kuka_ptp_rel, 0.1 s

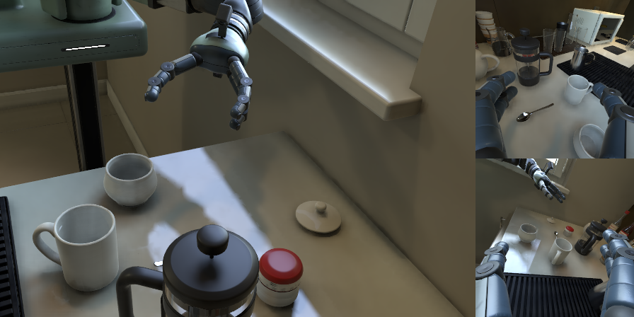R joints 23 90 108 79 -99 -28, 593 -144 227, 24 95 -18, 89 -14 43, 126, tips 0 -75 146, 12 74 147, -12 74 147. L joints 24 92 64 70 -68 14, 666 212 218, 71 -64 -30, -65 -76 7, 107, tips 0 63 146, 12 -61 147, -12 -61 147. Torso joints 663. Camera 1218 -12 555, -71 39 -58, 43 90 7

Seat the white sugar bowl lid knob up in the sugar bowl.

L: PTP_REL {A1 -0.26, A2 0.47, A3 1.7, A4 -4.27, A5 1.65, A6 3.81}
L: GRIP(91.7)
L: SET_thumb({thumb_x 0.0, thumb_y -1.4, thumb_z -0.1})
L: SET_index({index_x 0.0, index_y 2.5, index_z -0.2})
L: SET_middle({middle_x 0.0, middle_y 2.5, middle_z -0.2})
